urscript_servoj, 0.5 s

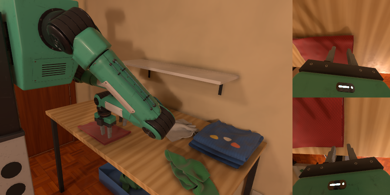R joints 33 33 -88 121 28 -85 77, 311 -66 63, 10 8 -99, 18 -98 -6, 38. L joints 49 11 -84 88 53 -93 64, 459 -23 71, -10 10 -99, -20 -98 -8, 38. Torso joints 779. Base. Camera -223 -848 584, 69 65 -32, 69 -72 4
servoj([0.5736, 0.5780, -1.5300, 2.1192, 0.4914, -1.4792, 1.3499]) # right
rq_move(168) # right
servoj([0.8476, 0.1998, -1.4586, 1.5315, 0.9327, -1.6147, 1.1231]) # left
rq_move(167) # left
set_torso([0.779])
set_base([0.000, 0.000, 0.0000])

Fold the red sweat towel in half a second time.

servoj([0.5307, 0.5770, -1.4875, 2.0833, 0.4904, -1.4530, 1.4729]) # right
servoj([0.8195, 0.0860, -1.4414, 1.3819, 0.8805, -1.6096, 1.2812]) # left
